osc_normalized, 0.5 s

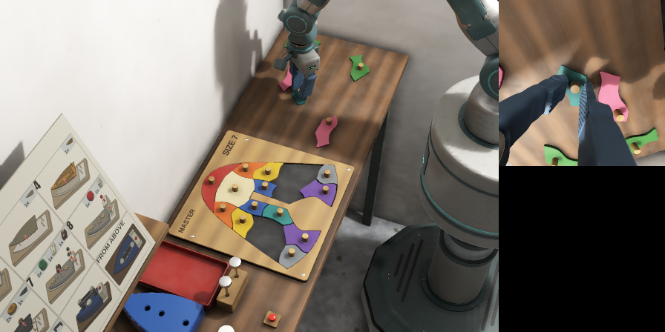R 530 -39 29, 4 -4 -100, 76 -65 6, 22. Camera 76 1197 1336, 28 -56 -78, -92 -39 -5

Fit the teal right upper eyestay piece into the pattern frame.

[0.010, 0.004, -0.062, 0.000, 0.000, 0.000, 0.52]
